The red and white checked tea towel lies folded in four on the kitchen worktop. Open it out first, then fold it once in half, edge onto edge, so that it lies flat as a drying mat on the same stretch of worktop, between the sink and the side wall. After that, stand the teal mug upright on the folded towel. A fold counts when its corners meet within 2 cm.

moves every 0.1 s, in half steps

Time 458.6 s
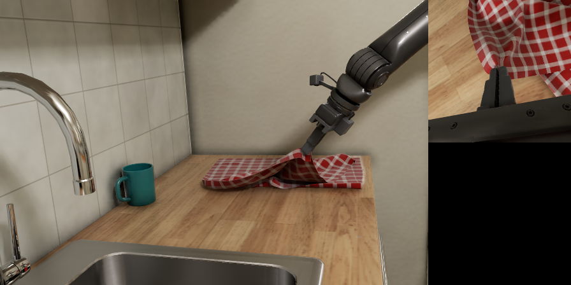C512 R552562504449580532560506580002e668467492

R501470591490512498500
R494486596490514498500
R490494598490514498500
R484500597490514498500
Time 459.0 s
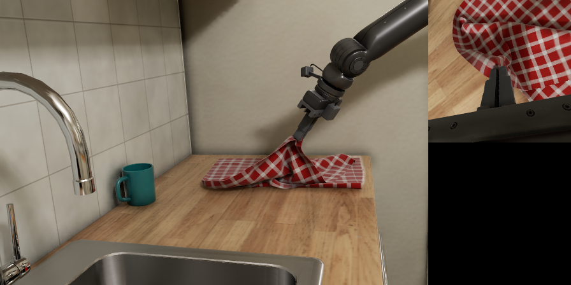C512 R550559524453583531568511573002e668467496

R480504596490514498500
R478506596490514498500
R474510595490514498500
R471514593488516500500
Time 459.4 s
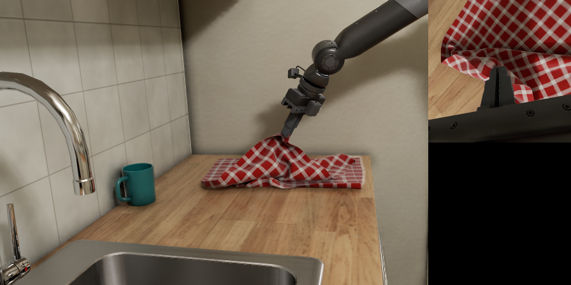C512 R546560542457586529574515566002e659469500

R469516590488516500500
R467518590488516498500
R464520587488516498500
R460522587486518500500
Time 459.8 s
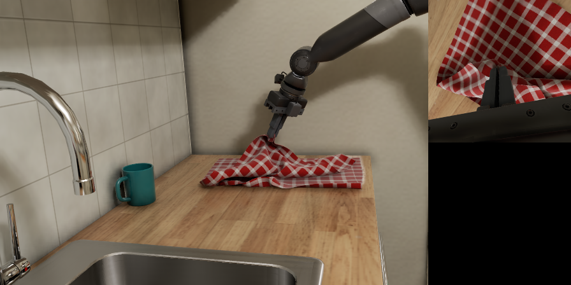C512 R539564560461589526581519555002e646475507

R458524584486518500500
R456526582486518498500
R453526577486518498500
R449526577486518500500
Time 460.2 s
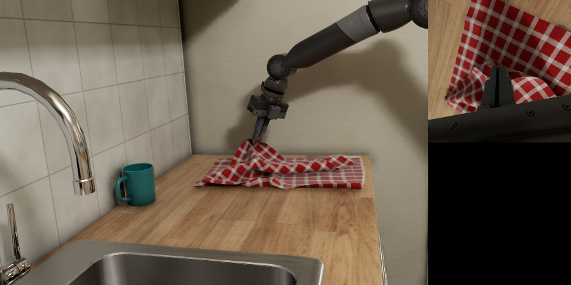C512 R528570580466592521589524539002e631484518

R445528574486518500500
R444528570486520498500
R445528566486518498500
R448526556488516500500
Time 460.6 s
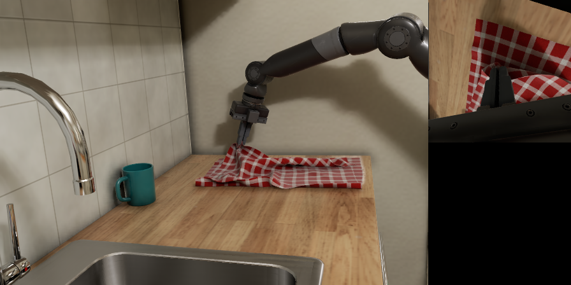C512 R516576594471594515594525525002e617500530

R452524549490516500500
R453520543490514500500
R457520540490512500500
R474512524494508501500
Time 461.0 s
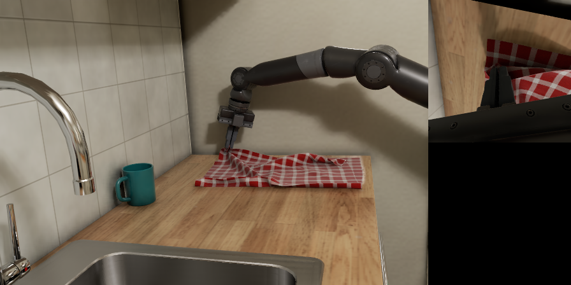C512 R507581603472596511596526513002e607519540

hold
R500496502
hold
hold
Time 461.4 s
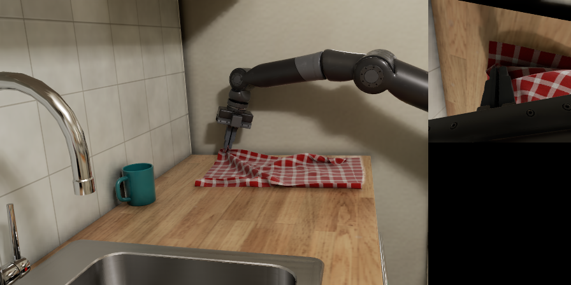C512 R506581603472595511596527513002e606522541

hold
hold
R500498500500500500528
hold
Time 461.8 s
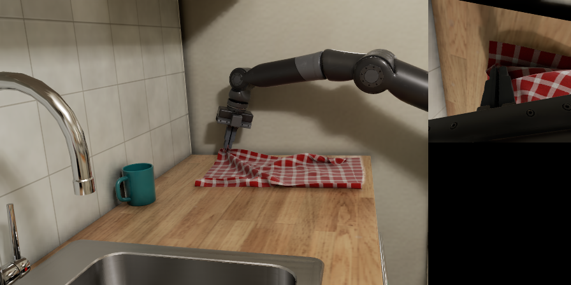C512 R506580603472595511596527513002e606522541

R500500500
hold
hold
hold
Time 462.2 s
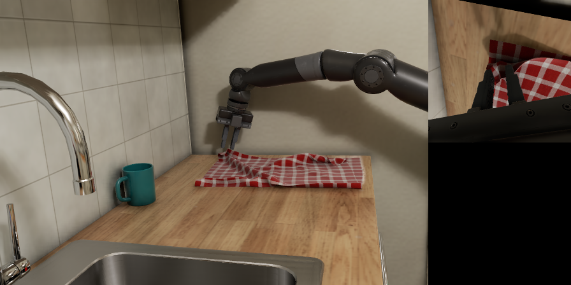C512 R506581603472595511596527513025e606522541

hold
hold
R500494498
R505474493
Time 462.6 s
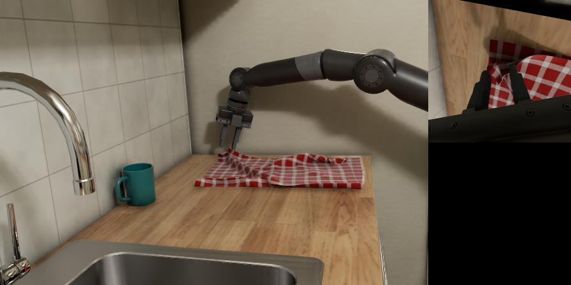C512 R506580603472595511596527513030e606522541

R512450488
R517436484
R514442486
R509462491
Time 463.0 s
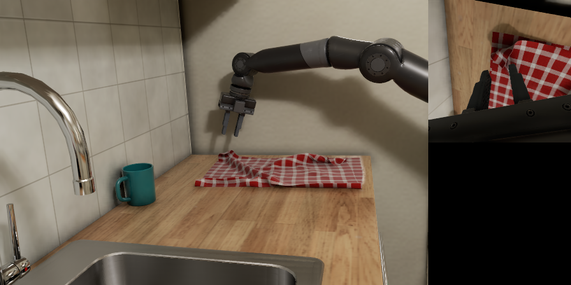C512 R509569600472595511595527513030e609515539

hold
hold
hold
hold
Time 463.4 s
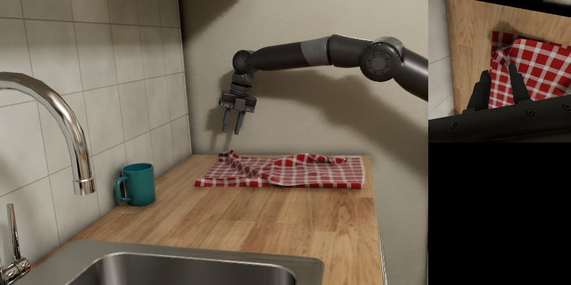C512 R510567600472595511596527513030e610514539

hold
hold
R535498483501486494503
R570496467502470490504
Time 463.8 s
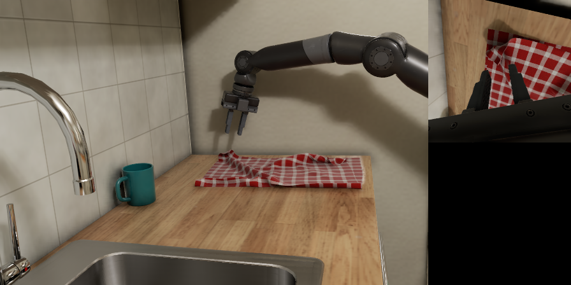C512 R512568599473596510595525516030e611512538

R588490460502464490500
R588496460502464488507
R588494460502462488500
R587496461502462488500
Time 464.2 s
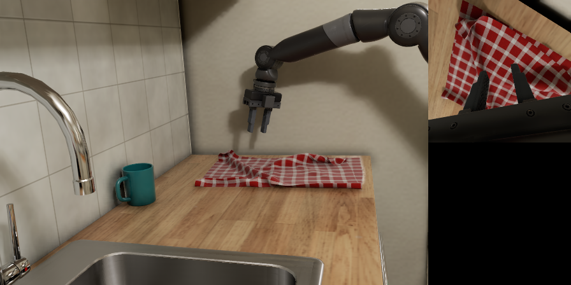C512 R533566589479598504588517545037e625494531

R589498464502464488500
R589502466502464488505
R590508468500464488500
R592516472500464488500
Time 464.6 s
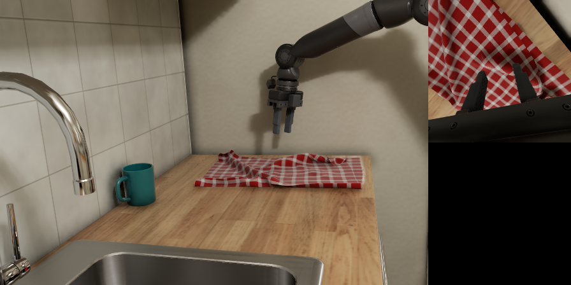C512 R549567583485599502576510564042e637483527

R595520477502464488500
R595524477502464488505
R597526479500464488500
R595526479500464488500
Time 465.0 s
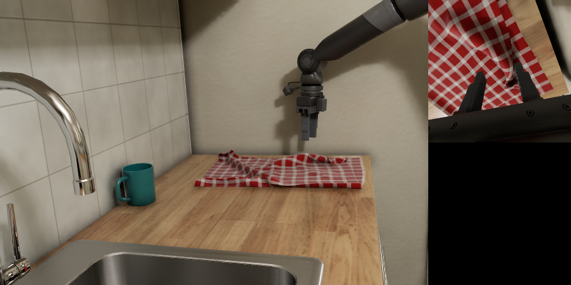C512 R572573578494600499554504584047e649476524

R597524479502464488500
R588522480502468490500
R557514489501480494500
R521506495501492496503
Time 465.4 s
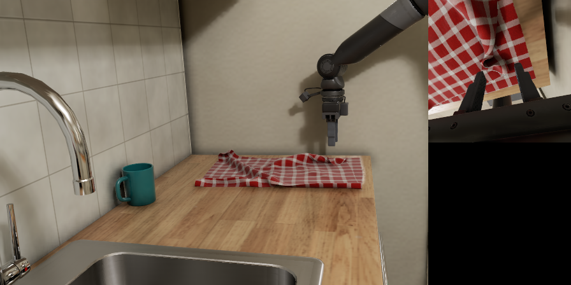C512 R587577574499600500537500593047e657472520

hold
hold
hold
hold
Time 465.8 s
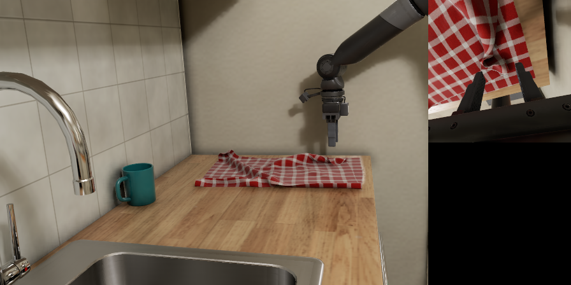C512 R587577574500600500537500593050e657472520

hold
R509520495500498500506
R520542491500496500509
R522550489500496500500
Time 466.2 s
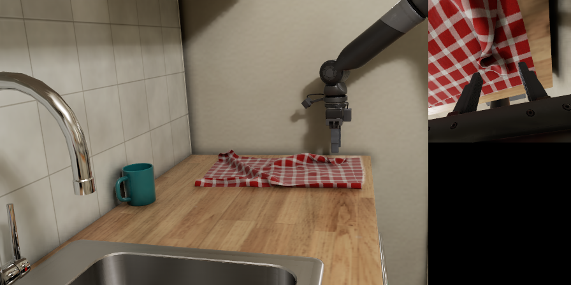C512 R590583573500600500535500594059e657472520

R515546492500496500500
R507540495
R502534498
R500520500
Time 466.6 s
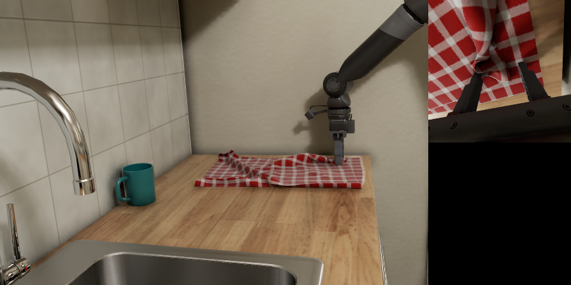C512 R591591572500600500534500594059e655473522

R500506500
hold
R500498500500500500488
hold
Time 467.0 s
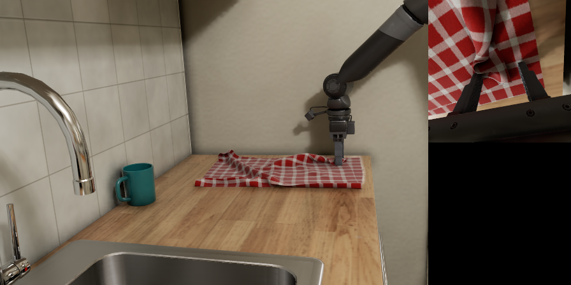C512 R591591572500600500534500594059e654474522

hold
hold
hold
hold
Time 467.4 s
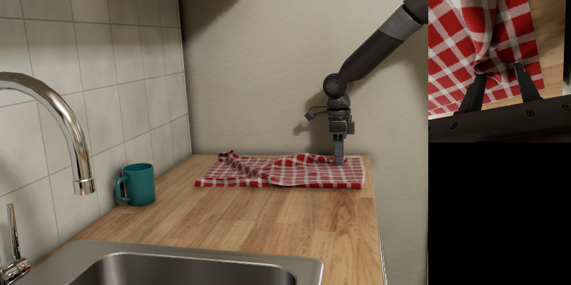C512 R591591572500600500534500594047e654474522

R500500500500500500488
hold
hold
hold
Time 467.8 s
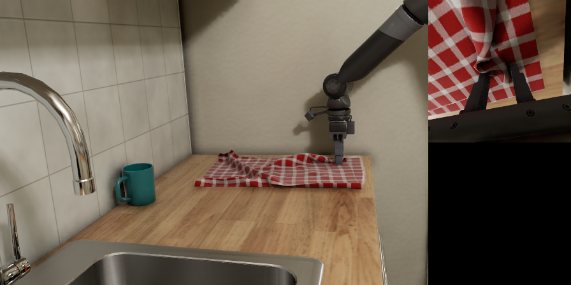C512 R591591572500600500534500594035e654474522

R502500500500500500488
hold
hold
hold
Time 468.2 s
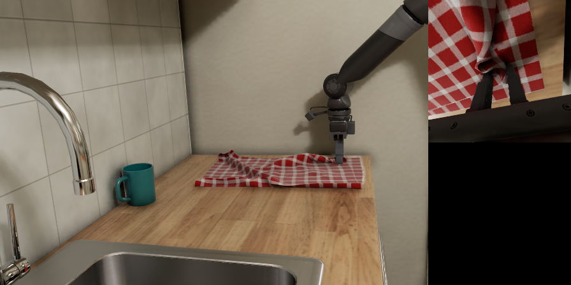C512 R591591572500600500534500594023e655474522

R500498500500500500490
R500498500500500500490
R500500500500500500496
hold
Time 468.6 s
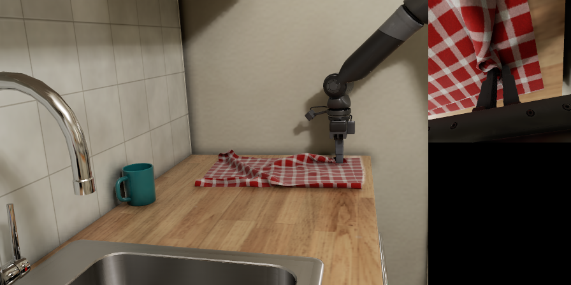C512 R591591572500600500534500594011e655474522

hold
hold
R500500498500500500494
R500498498500500500494
